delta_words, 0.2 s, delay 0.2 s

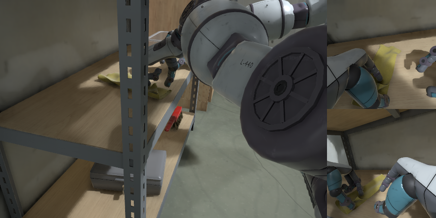R 32 246 842, -36 66 -66, -93 -31 19, 15, tips 21 33 153, 23 83 155, 9 54 93. L -8 279 735, 6 93 37, 100 -5 -4, 24, tips 21 -27 153, 22 -89 155, 9 -54 93. Camera 757, 2 45 89, 100 -4 0

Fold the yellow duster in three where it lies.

R right 0 close 1t500500500i500500500m500500500 L right 20 up 1 near 10 cw 3 tipright 1 close 1t500499500i500500500m500500500
